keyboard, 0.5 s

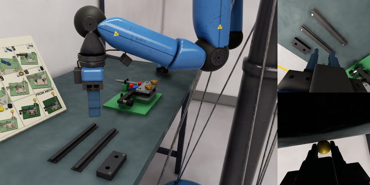R 152 357 1303, -7 47 88, -100 0 -8, 39. L -112 264 531, -1 100 0, -16 0 99, 32. Base. Camera 379, 1 37 93, 100 -3 0

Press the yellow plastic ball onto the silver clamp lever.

R> r6 x38
